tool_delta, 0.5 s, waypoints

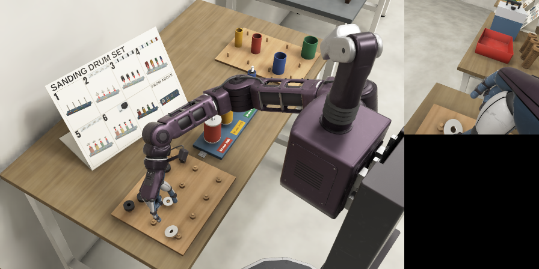R -99 1001 631, 38 90 -21, -58 6 -81, 37, tips 12 5 105, 13 73 105, 5 36 62, -8 34 55, -18 33 50. Base. Camera 1107, 0 74 67, 100 0 0

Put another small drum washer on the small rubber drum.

R475513559499499501501t500500500i500499500m500501499r500500499l500500500
